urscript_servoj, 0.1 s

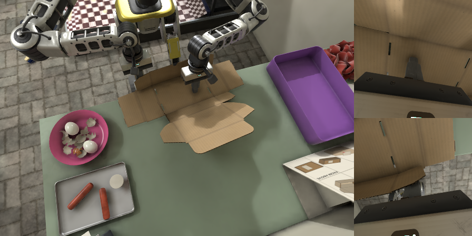R joints 76 43 -86 128 67 -90 79, 363 -121 831, 20 2 -98, 9 -100 0, 0. L joints 68 29 -75 103 62 -94 74, 455 86 816, 19 0 -98, 8 -100 2, 0. Torso joints 330. Base. Camera 793 -127 1498, -32 14 -94, 29 96 4
servoj([1.3254, 0.7420, -1.4946, 2.2304, 1.1737, -1.5744, 1.3810]) # right
rq_move(255) # right
servoj([1.1886, 0.5088, -1.3130, 1.8047, 1.0771, -1.6373, 1.2914]) # left
rq_move(255) # left
set_torso([0.330])
set_base([0.000, 0.000, 0.0000])

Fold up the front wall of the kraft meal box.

servoj([1.3520, 0.6951, -1.4702, 2.1481, 1.2103, -1.5849, 1.3384]) # right
servoj([1.1723, 0.5103, -1.3289, 1.7957, 1.0734, -1.6311, 1.2857]) # left
set_base([0.000, 0.000, 0.0002])
